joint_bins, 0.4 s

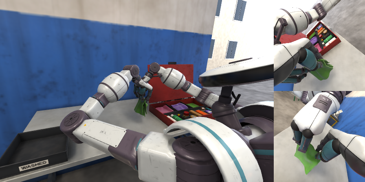R joints 121 26 -60 84 100 -83 -34, 797 26 1032, 7 2 -100, 0 100 2, 3, tips 23 39 155, 31 64 155, 5 61 155. L joints 117 38 -56 104 97 -80 -28, 714 27 1031, 19 -2 -98, 0 100 -2, 4, tips 20 -42 154, 31 -65 155, 6 -68 156. Torso joints 276. Base. Camera -84 462 1361, 87 -40 -28, -41 -91 2

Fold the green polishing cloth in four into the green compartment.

128 128 128 128 128 128 128 0 128 128 128 128 128 128 128 128 128 128 128 128 128 128 128 128 0 128 128 128 128 128 128 128 128 128 128 132 73 128
